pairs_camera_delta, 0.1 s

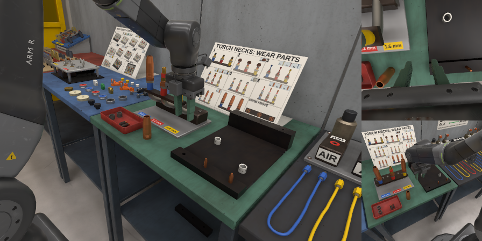R 11 -20 674, 1 86 51, 71 35 -61, 38. Base. Camera 390, 5 -89 -45

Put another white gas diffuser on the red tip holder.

position x=+49 y=+21 z=+5 rotation rx=-3.0 ry=-1.4 rz=+2.5 | base forward=+0 left=+0 turn_left=+0.0
